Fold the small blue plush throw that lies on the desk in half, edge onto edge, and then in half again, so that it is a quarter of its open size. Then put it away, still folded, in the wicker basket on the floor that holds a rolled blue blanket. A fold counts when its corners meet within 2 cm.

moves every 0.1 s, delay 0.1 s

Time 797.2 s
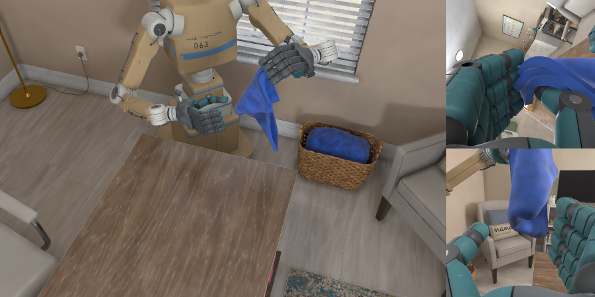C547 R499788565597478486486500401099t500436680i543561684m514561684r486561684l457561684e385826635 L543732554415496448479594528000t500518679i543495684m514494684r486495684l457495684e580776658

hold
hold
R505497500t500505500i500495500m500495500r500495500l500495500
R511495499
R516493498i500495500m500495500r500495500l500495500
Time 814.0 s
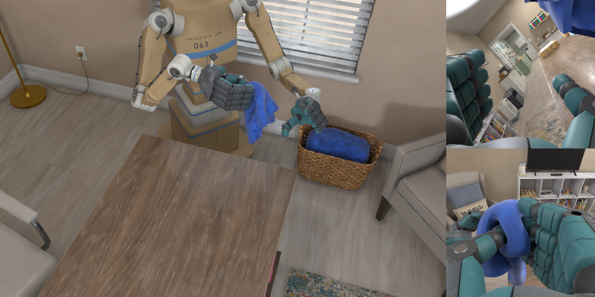C547 R523748542591517462461500408005t500476679i543507683m514507683r486507683l457507683e418799599 L576794548464476410424564513099t500564681i543439683m514439683r486439683l457439683e571825686

L500519511499499504500
L500518511499499504500
L500516510500499504500
L499513509500499503500
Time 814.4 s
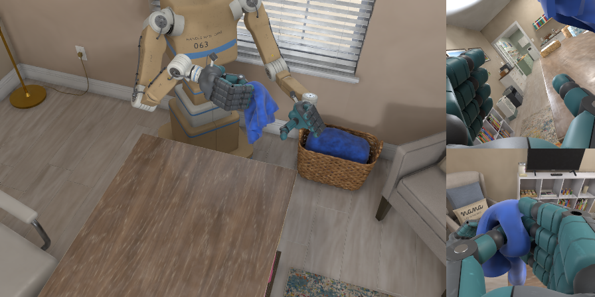C547 R523748542591517462461500408005t500476679i543507683m514507683r486507683l457507683e419799599 L577803552468474409420559511099t500564681i543439683m514439683r486439683l457439683e568830691

L500510507500499502500
L500504504500500502500
L500500502
hold
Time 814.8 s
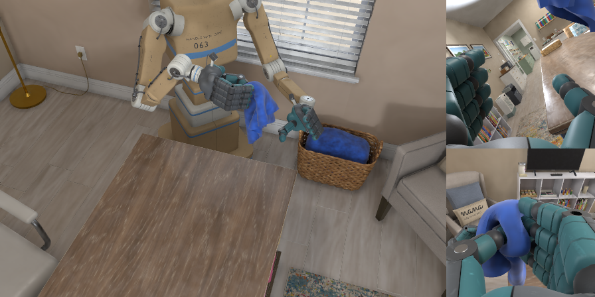C547 R523748542591517462461500408005t500476679i543507683m514507683r486507683l457507683e419799599 L577807554470473409418556510099t500564681i543439683m514439683r486439683l457439683e567831692

hold
hold
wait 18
L494493506500503503500
L487489510502506506500
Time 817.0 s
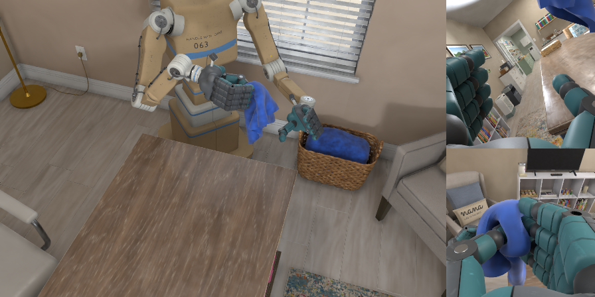C547 R523748542591517462461500408005t500476679i543507683m514507683r486507683l457507683e419799599 L576807554469473409418556511099t500564681i543439683m514439683r486439683l457439683e567831693

L482485514503508507500
L479483516503510509500
L478482517503511510500
L476482517503512511500
